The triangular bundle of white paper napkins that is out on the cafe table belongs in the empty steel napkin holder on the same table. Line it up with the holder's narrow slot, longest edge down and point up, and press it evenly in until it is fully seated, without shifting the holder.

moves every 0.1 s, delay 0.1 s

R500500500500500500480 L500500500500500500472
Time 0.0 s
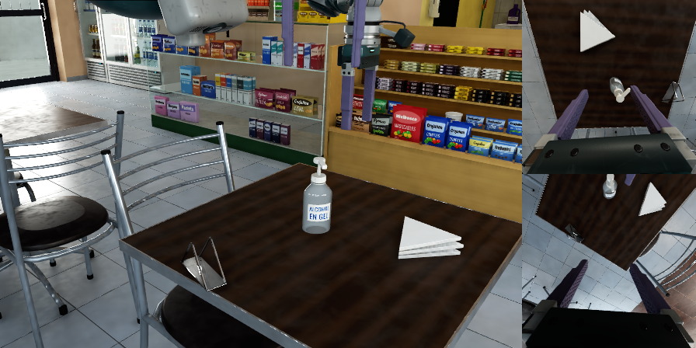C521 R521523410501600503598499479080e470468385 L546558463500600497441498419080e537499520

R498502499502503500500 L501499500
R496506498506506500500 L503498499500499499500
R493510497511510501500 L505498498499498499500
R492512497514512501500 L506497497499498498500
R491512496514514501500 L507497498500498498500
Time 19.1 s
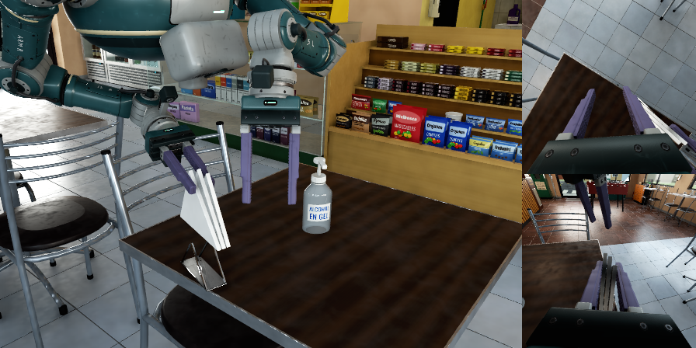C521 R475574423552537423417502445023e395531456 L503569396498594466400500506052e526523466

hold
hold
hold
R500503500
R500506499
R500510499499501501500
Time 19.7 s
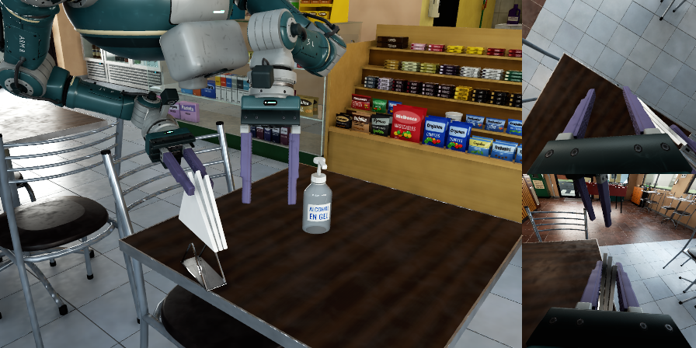C521 R475576423552536422417501445023e395532456 L503569396498594466400500507052e526523466

R500514499
R500516500500500500500
R500518500
R500519501
R500519501
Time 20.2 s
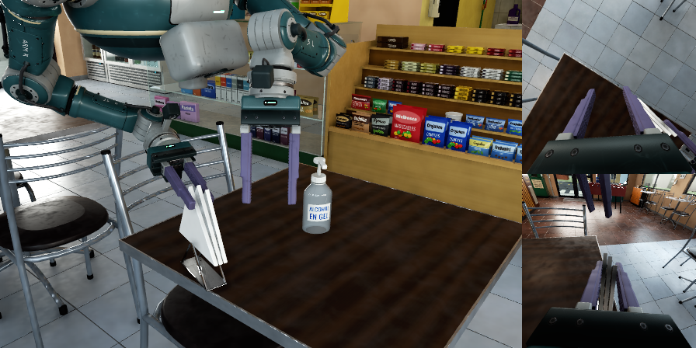C521 R475583423551535422416500445023e399535454 L503569396498594466400500506052e526523466

R500519500
R500519500
R500517500
R500515500
R500511500
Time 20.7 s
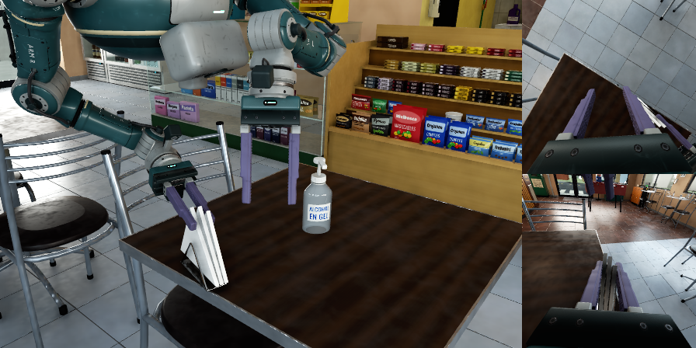C521 R475592423551535422416500445023e403538452 L503569396498594466400500506052e526523466

R500508500
hold
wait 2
R500503500501500500527
hold
hold
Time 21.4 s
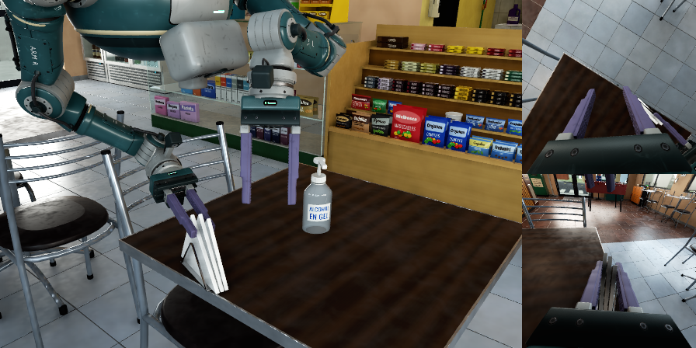C521 R475595423551535422416500445023e404539452 L503569396498594466400500506052e526523466

hold
R500501500500500500500
R500500500
hold
hold
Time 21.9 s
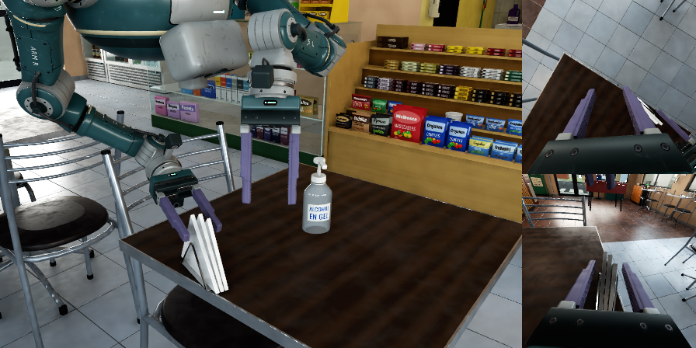C521 R475595423551536422416500445050e405540452 L503569396498594466400500506052e527523466

R497497504
R493491511
R489480517
R488468519
R489464517
R491468513
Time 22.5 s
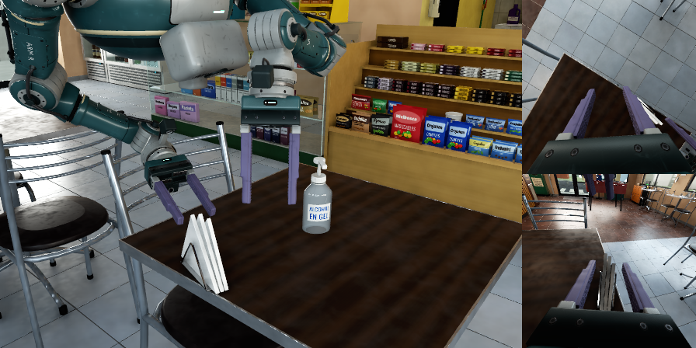C521 R472588429551536422416500445050e399535455 L503569396498594466400500507052e527523466

R494478508
R497489504
hold
hold
hold
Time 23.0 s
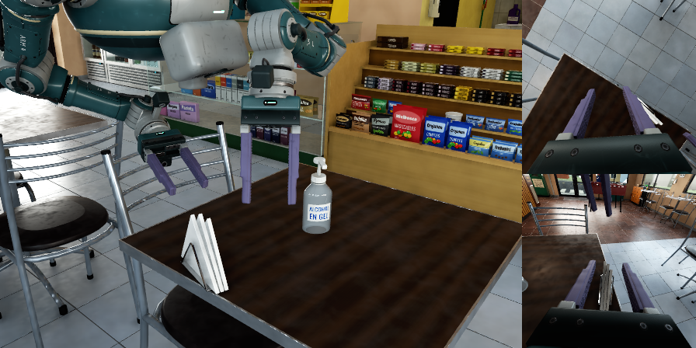C521 R469578433551536422416500445050e395530457 L503569396498594466400500506052e527523466

hold
hold
hold
hold
hold
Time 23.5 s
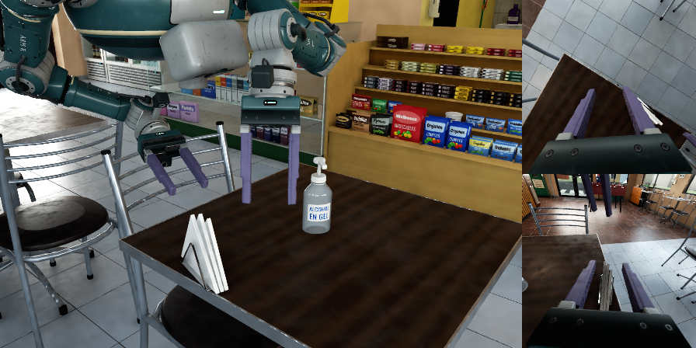C521 R469578433551536422416500445050e395530457 L503569396498594466400500506052e527523466

hold
hold
hold
hold
hold
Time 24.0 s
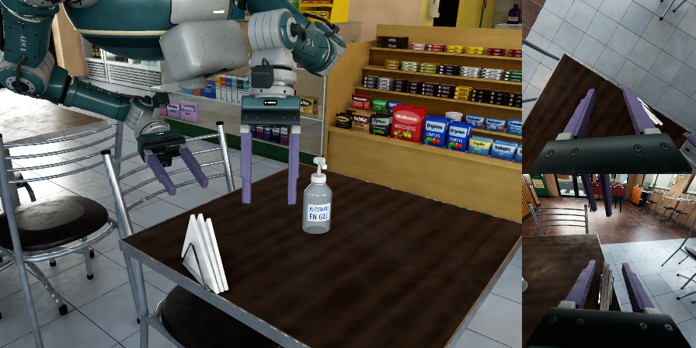C521 R469578433551536422416500445050e395530457 L503569396498594466400500506052e527523466

done
